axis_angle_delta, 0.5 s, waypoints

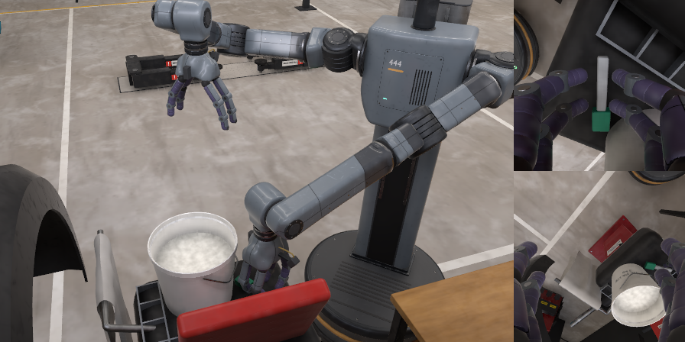R 499 -478 357, 0 0 -100, 0 100 0, 151, tips 22 -87 176, 22 87 176, -22 87 176, -22 -87 176. L 720 -169 44, 0 0 -100, 96 -27 0, 30, tips 22 24 176, 22 -24 176, -22 -24 176, -22 23 175. Camera 1432 171 933, -74 -38 -56, -45 89 0

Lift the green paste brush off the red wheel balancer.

right position: 0.0 0.0 -2.6
left position: 0.1 0.1 -2.8; rotation: -0.80 -0.60 0.01 0.1; thumb: 0.0 0.0 0.0; index: 0.0 0.0 0.1; middle: 0.0 0.0 0.1; ring: 0.0 0.0 0.0
